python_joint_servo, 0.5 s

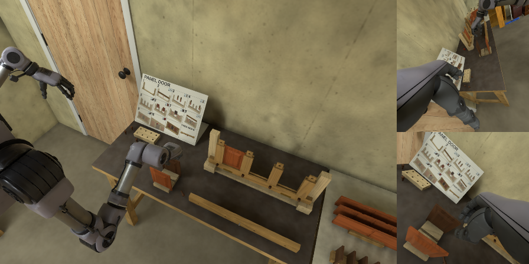R joints -2 10 118 9 -74 0, 475 -303 206, 8 -2 -100, 99 8 8, 23, tips 15 28 125, 22 66 125, 5 66 125, -11 40 66, -27 38 60. L joints 21 41 107 -107 96 143, 440 260 373, 0 1 -100, -50 87 1, 96, tips 15 12 123, 26 -105 124, 5 -106 125, -16 -106 122, -40 -102 103. Torso joints 730. Base. Camera -74 -696 1141, 60 29 -74, 45 -89 2
right.servo_j([-0.027, 0.166, 2.056, 0.163, -1.295, -0.005])
right.gripper.move(0.023)
right.move_thumb(0.015, 0.028, 0.125)
right.move_index(0.022, 0.066, 0.125)
right.move_middle(0.005, 0.066, 0.125)
right.move_ring(-0.011, 0.040, 0.066)
right.move_little(-0.027, 0.038, 0.060)
left.servo_j([0.375, 0.715, 1.870, -1.867, 1.678, 2.490])
left.gripper.move(0.096)
left.move_thumb(0.015, 0.012, 0.123)
left.move_index(0.026, -0.105, 0.124)
left.move_middle(0.005, -0.106, 0.125)
left.move_ring(-0.016, -0.106, 0.122)
left.move_little(-0.040, -0.102, 0.103)
torso.move(0.730)
base.move(0.000, 0.000, 0.000)

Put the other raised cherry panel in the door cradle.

right.servo_j([-0.074, 0.119, 2.086, 0.120, -1.276, -0.004])
right.move_thumb(0.015, 0.028, 0.124)
